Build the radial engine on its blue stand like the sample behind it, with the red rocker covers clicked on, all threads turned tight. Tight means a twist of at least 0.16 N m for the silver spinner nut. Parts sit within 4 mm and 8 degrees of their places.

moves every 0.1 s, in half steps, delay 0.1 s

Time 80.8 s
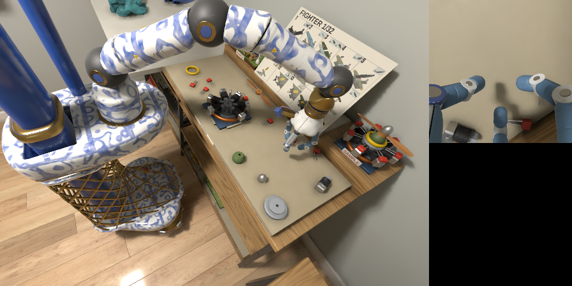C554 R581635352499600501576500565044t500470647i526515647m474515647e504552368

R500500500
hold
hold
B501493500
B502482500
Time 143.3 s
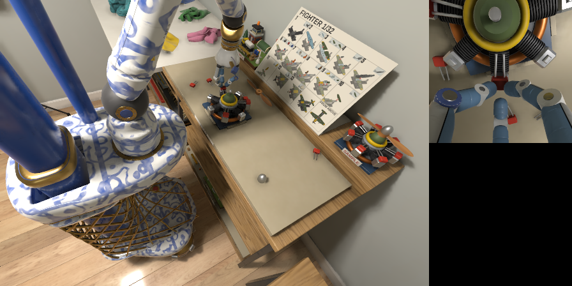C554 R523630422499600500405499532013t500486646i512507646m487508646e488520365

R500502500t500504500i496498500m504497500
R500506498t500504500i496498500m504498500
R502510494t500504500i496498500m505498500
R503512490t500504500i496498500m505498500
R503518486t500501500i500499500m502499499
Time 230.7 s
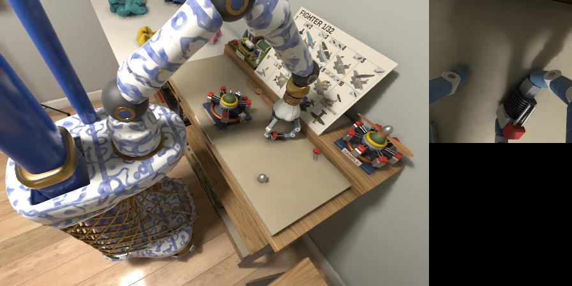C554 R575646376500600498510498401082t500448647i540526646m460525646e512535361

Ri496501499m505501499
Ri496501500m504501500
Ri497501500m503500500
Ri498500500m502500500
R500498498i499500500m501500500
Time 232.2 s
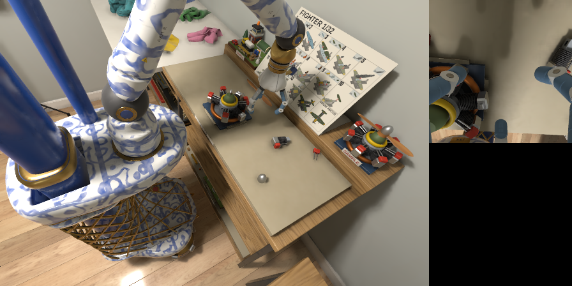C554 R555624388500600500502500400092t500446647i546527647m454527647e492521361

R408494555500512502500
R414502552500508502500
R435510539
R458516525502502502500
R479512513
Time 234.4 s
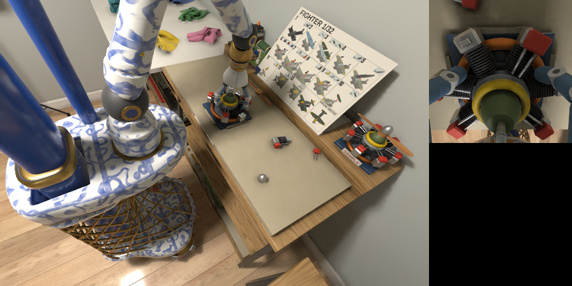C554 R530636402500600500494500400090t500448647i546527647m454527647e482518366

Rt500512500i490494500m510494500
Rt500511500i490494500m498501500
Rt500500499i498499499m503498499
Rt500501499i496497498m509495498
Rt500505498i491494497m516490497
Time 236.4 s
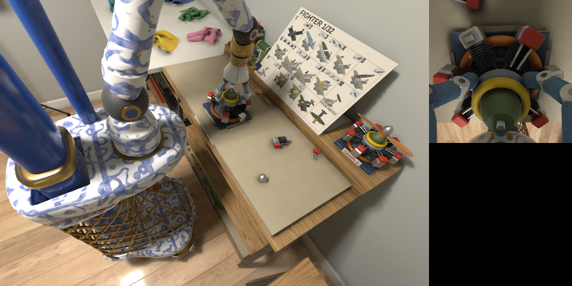C554 R530631402500600500494500400066t500462646i533518646m459524647e479516365

R502476500
R500480500
R500484502
R502490502
hold
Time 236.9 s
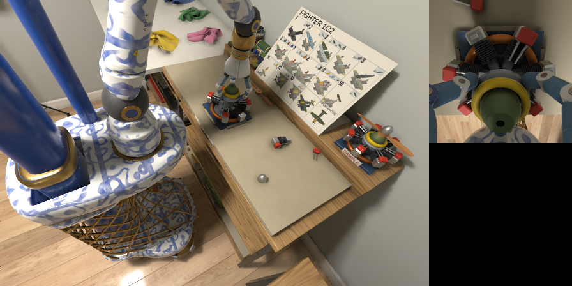C554 R530625402500600500494500400066t500462646i533518646m459524647e476515363

hold
R500482500
R500464502
R498456506
R493458514500496500500
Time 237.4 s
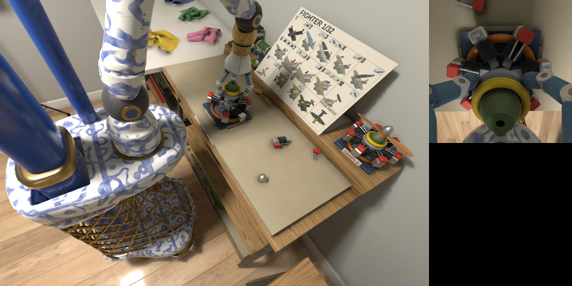C554 R530621402500600500494500400066t500462646i533519646m459524647e474515362

R479466535500488500500i488496497
R466478556500478500500
R459494573500464500500t500507498
R454510581500452502500
R454530581500444502500
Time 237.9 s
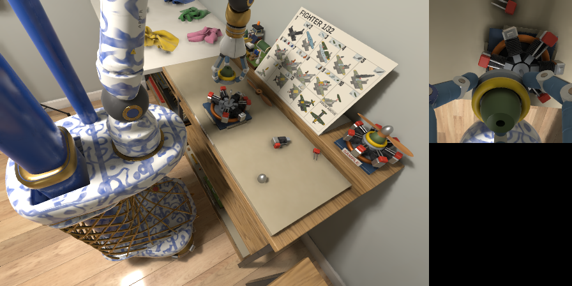C554 R525614411500600500506500400066t500462646i534518646m459524647e471514363

R457548573500440500500
R466568560500442500500e541520537
R473580546502446500500
R484586529502456500500
R491584515502468500500
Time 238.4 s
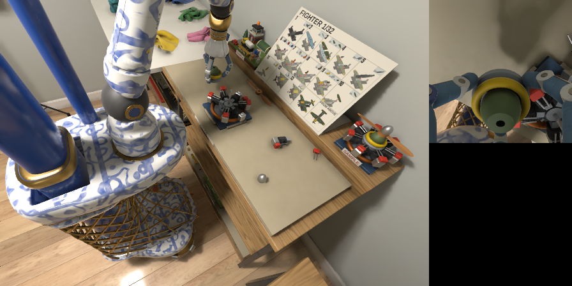C554 R513629432500600499560500420066t500462646i534518646m459524647e481519374

R496568506502482500500
R500548502
R500528500500498500500
R500514500
R500506498
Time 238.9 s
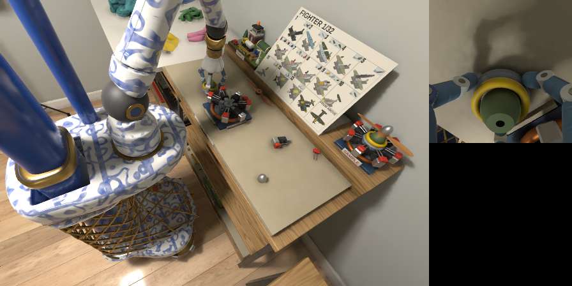C554 R512646434499600500572500431066t500462646i534518646m459523647e488525382

R500504498i488498498
hold
hold
hold
R500500500
Rt500505499i491498498m512493498
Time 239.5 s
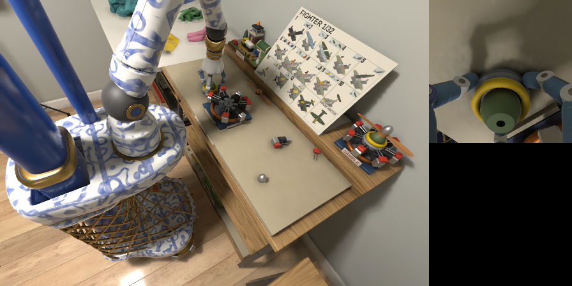C554 R512647434499600500572500431066t500462646i533519646m459523647e489526382

Rt500502500i497499500m504498500
R500500498t500499500i501500500m499500500
Rt500499500i501501500m499501500
Rt500498500i501501500m498501500
R500500500t500498500i502502500m498501500
Rt500493500i506504500m495503500
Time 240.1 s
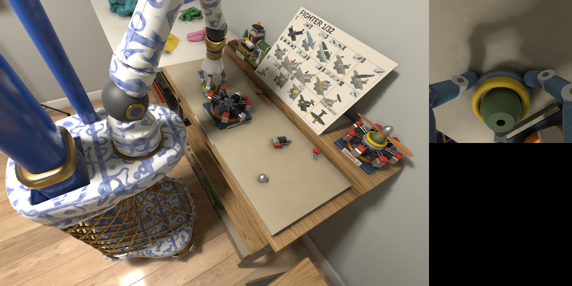C554 R512647434499600500572500431071t500460646i536520646m458524647e489526382

Rt500490500i509506500m491505500
Rt500491500m490506499
Rm492505499
R500498500t500504501i497498500m502499500
R500482500t500511501i491495501m510494501
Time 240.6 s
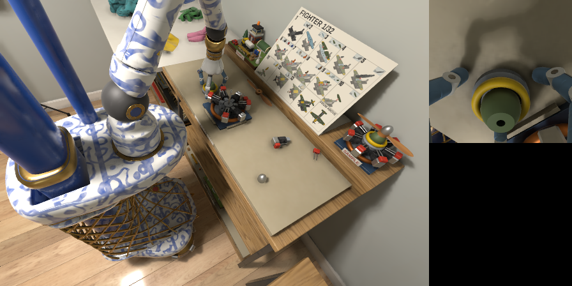C554 R512647434499600500572500431092t500449646i544525646m448530646e489526382

R500464498500498500500t500512500i489494500m511493500
R503440492500492500500t500512500i490494500m510494500
R509422485500486500500t500512500i489494500m510494500
R518416469500478500500t500510500i490494500m510494500
R525420456500470500500t500505500i495498500m510494500
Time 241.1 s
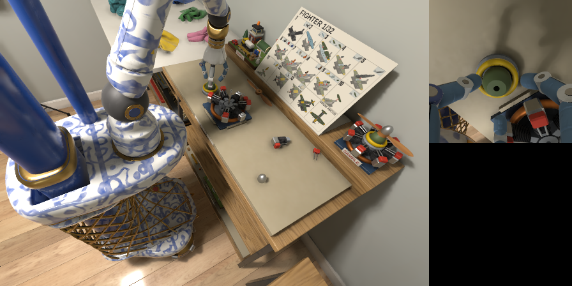C554 R513632431500600500578500437057t500468647i530517647m463521647e484521376

R534428442500464500500t500503500i496498500m511494500
R541440433498460502500t500503499i497498499m502499499
R546454425498456502500t500507498i491495497m505497498
R548468419498456500500t500499500i499500500m503498500
R550484415500456500500t500501500i498499500m504498500
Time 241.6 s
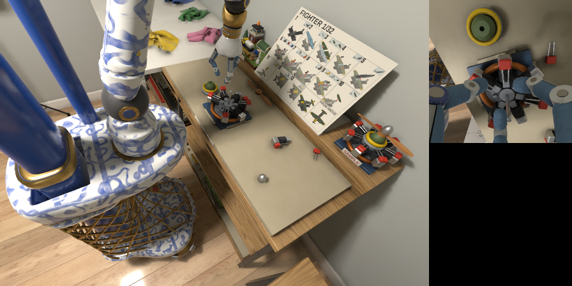C554 R524616414499600501595501469038t500475645i521512645m473515645e475515363

R550500415498458500500t500497501i504502501m502499501
R550518419498462500500i503501501
R546534425498466500500
R539548439498474500500
R527556456500482500500
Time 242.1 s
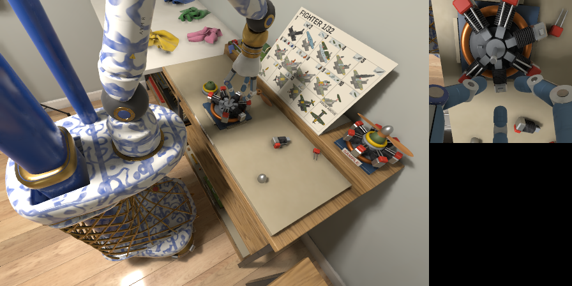C554 R537620392499600501600501504040t500473646i524514647m475514646e476515357

R516546475500490498500e531510490
R507530488498494498500
R500516494
R500506500500500500500
hold
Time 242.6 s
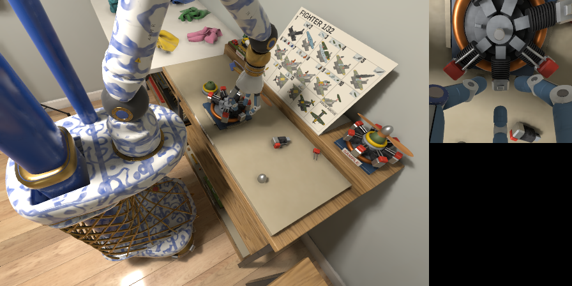C554 R540629387499600500599501512040t500473646i524514647m475514646e484517356

R500498500
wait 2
R500514500t500501499i498499499m502499499
R500528500t500507498i490494497m509495497
R500534500t500501500i497499499m502499500
R500532500t500506498i491495497m508495497
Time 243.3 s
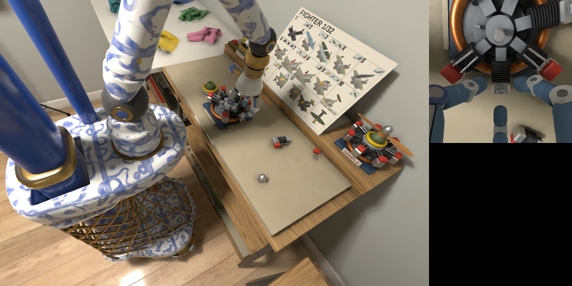C554 R540632387499600500599501512035t500475646i521512646m478513645e486518356

R500526500t500499502i501501502m498501502
R500520500t500502502i499499502m501499502
R498514500t500501500i498498500m503499500
Rt500505498i494494497m507497497
Rt500508497i490492495m510495496
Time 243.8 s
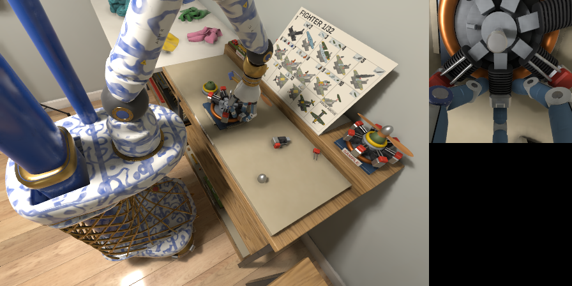C554 R540638387499600500599501512030t500476647i519512647m480511647e490520357

Rt500509497i489491495m511495496
R500496500t500510496i488491494m512494495
R500482500t500510496i487490493
R500462500500504500500t500511496i486489493m513493494
R496436500500520500500t500512495i485489492m514493494
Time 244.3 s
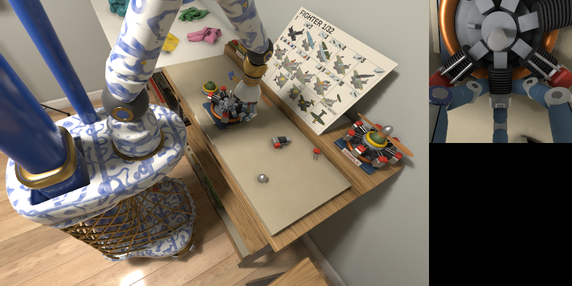C554 R540637387499600500599501512028t500477646i518512646m482510646e489519356

R494420502500538500500t500513495i484488491m514493493
R490422503500554500500t500514494i483488490m515492492
R486434503500566500500t500515494i482487490m516492492
R480444505500572502500t500516493i481487489m517491491
R475452506500574502500i480486488
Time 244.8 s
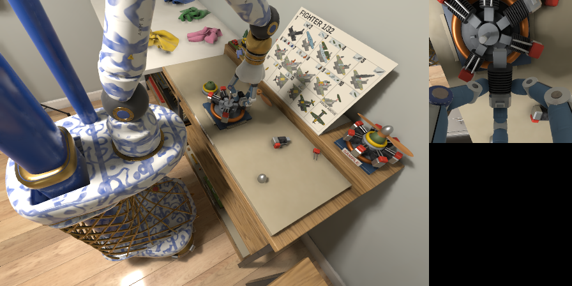C554 R538618388500600500596500472027t500477646i518511646m483510646e475514356

R471460506500574500500t500517492i479485487m518490490
R465464508500574500500t500518492i478485487m519490490
R457472509500572502500i477484486m520489489
R453480511500572502500t500519491i476483485m521489488
R447490512500574500500t500520490i475483484m522489487
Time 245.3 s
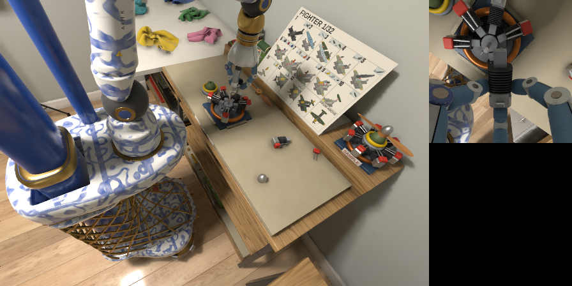C554 R529607390500600500556500417026t500478646i518511646m483510645e463512355

R443500514500572500500t500521490i474482483m523488487
R443518514500562500500t500522489i474482482m523488486
R449534512500550502500
R468552506502528502500m519490489
R490566501502510500500
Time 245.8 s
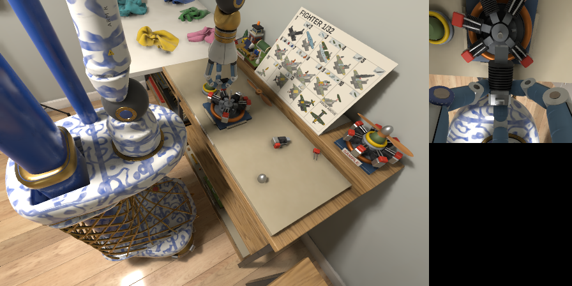C554 R514610393500600500498500400021t500480646i516510646m487508644e453511354

R500580500500502500500
R502586500
R500570500
R500548500i477482483
R500524500
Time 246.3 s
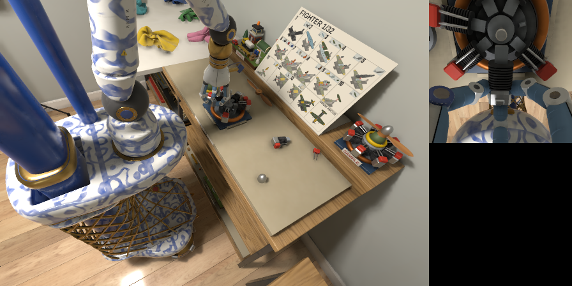C554 R513631393499600500493500400021t500480646i516510646m487508644e466512357

hold
hold
hold
R498500498500498500500
R496502496t501520490i477481483m518491489
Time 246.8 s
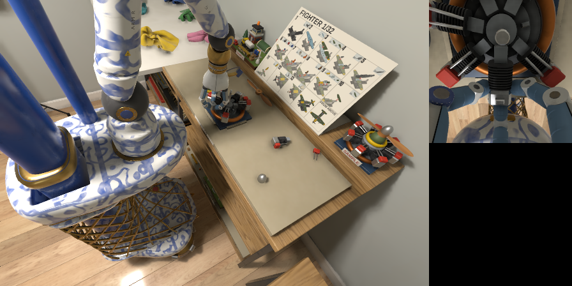C554 R513634393500600500493500400021t500480646i516510646m487508644e468513358

R494502496500498500500
R494502496500496500500
R496508498t501517491i479483485m514492492
R498514498t501514494i484485489m509495496
R500514500t501514494
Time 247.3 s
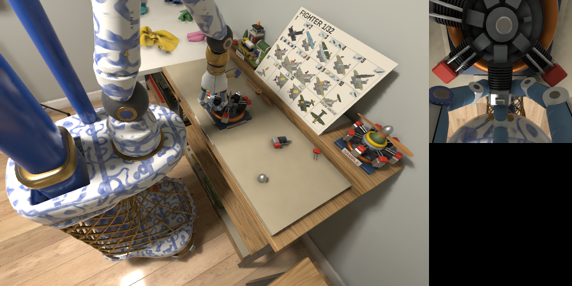C554 R511635392500600500496500400021t500479646i517509646m487508644e468513358

R500512500t501515493i483484488
R500512500t501515493i482484488
R500512500t501517492i480483486m512494493
R500508500t501515493i482484487m509496495
Rt501515493i483484488
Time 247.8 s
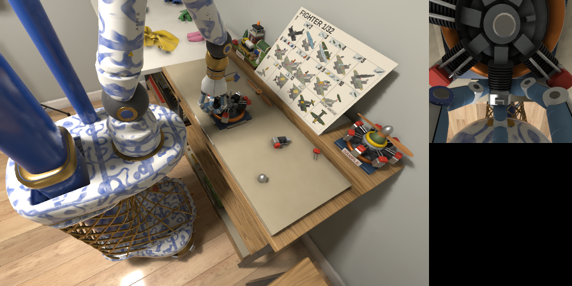C554 R511639392499600500496500400021t500479646i516510646m486508645e471513359

Rt501517492i481483487m512494494
Rt501519490i479481484m514493492
Rt501515493i482486489m512494494
Rt500505498i494495497m504498498
Rt500499500i501500500m499500500
Rt500498500i501500500m499501500
Rt500498500i501500500m498501500
Rt500498500i502500500m498501500
hold
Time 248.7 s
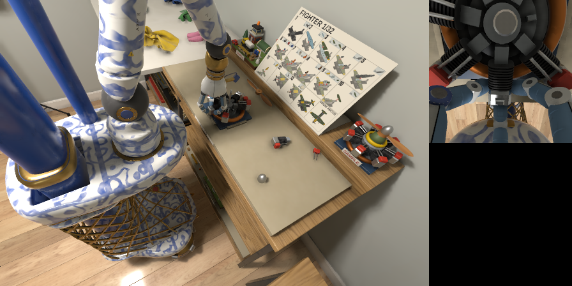C554 R511639392500600500496500400025t500477646i518511646m485509645e471514359

Rt500499500
R500496500t500499500
R500480500
R502464500t500498500i503500499m498501500
R513454493504500500500t500491500i510504500m490506501
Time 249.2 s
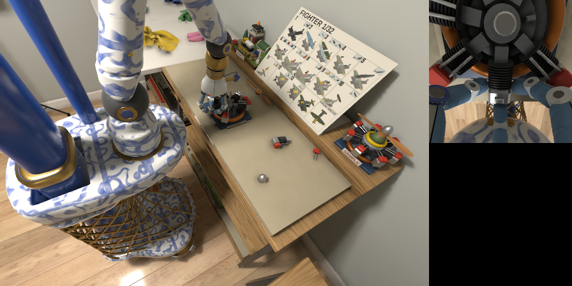C554 R511637392499600500496500400029t500475646i519512646m483509645e470513358

R527452486510498503500t500486500i514508500m484509501
R552458472522496504500t500483501i516510501m481511501
R573466461532496504500t500482501i516510501m482511501
R581476456538496505500t500486500i513508500m485509500
R579484456542494505500i509505500
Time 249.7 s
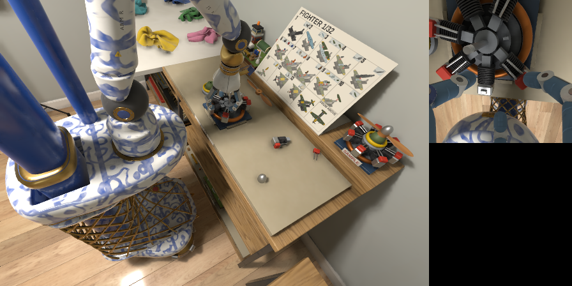C554 R522626387497599516498516401070t500456647i537521647m464521647e465512354

R573492459544492505500
R569496461546494503500m498501500e581524456
R565500463546494501500e582532444
R565500463546494501500
R563504464544496501500
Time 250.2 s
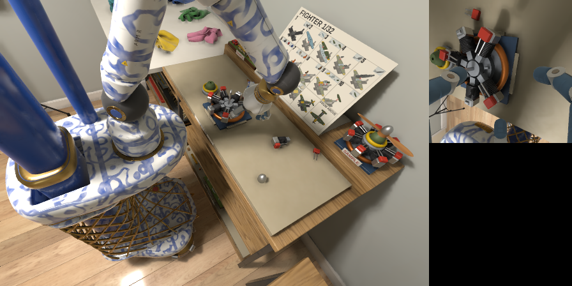C554 R542622378491583554501555416089t500447646i545526647m455526646e485518344

R563506466544496501500
R565508467546496501500
R569512465546496501500
R573520461546496501500
R577528461544498501500
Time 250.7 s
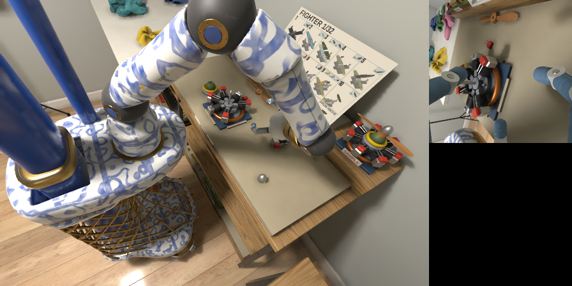C554 R560623369487553584503585447089t500447646i545526647m455526646e508536326

R575540463538500501500
R566548469530500500500
R541550481520500501500
R517544493510500501500
R504524500
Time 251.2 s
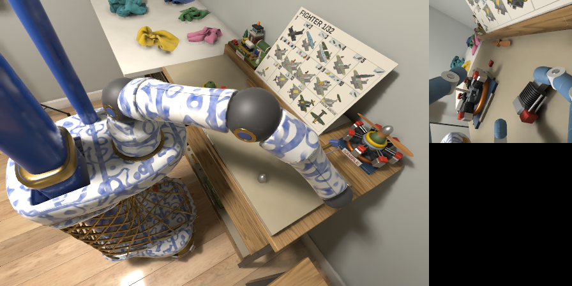C554 R578633359485524596503597476089t500447646i545526647m455526646e524568313

R500508502
hold
hold
R500502506
R499506510
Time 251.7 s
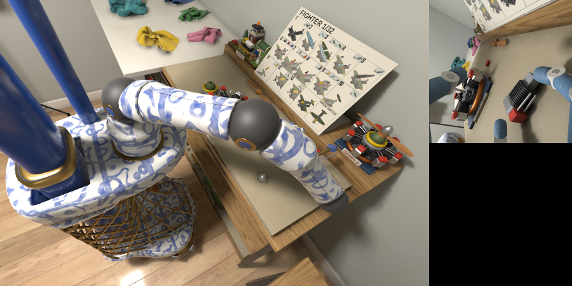C554 R579636359485523596503597478089t500447646i545526647m455526646e525572312

R499510512
R499512514
R499512516
R499512514
R499508510
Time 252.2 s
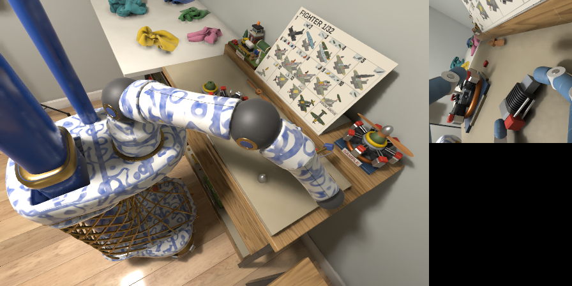C554 R579639363485523596503597477089t500447646i545526647m455526646e526572314

R499506508
R500504506
hold
hold
R498500500t500505500i496498500m504497500
hold
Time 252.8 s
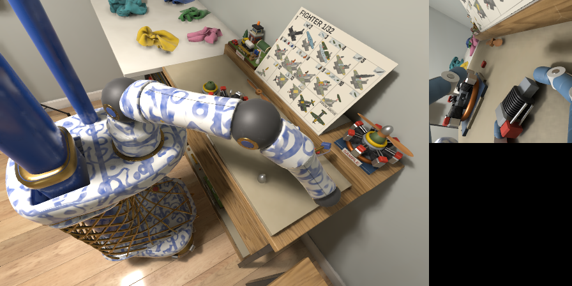C554 R578640365485523596503597477089t500447646i545526647m455526646e526573314

R500500500t500505500i496498500m504498500
Rt500505500i496498500m505498500
Rt500502500i498499500m503499500
Rt500504499i493496499m507496499
Rt500507499i489493498m511494498
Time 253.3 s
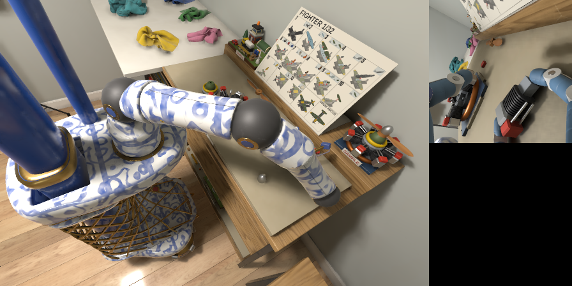C554 R578640365485523596503597477078t500454646i541524647m459523647e526573314

Rt500509499i487493498m513493498
hold
Rt500495501i498503500m502502500
Ri498504501m502504501
Rt500494501i497504501
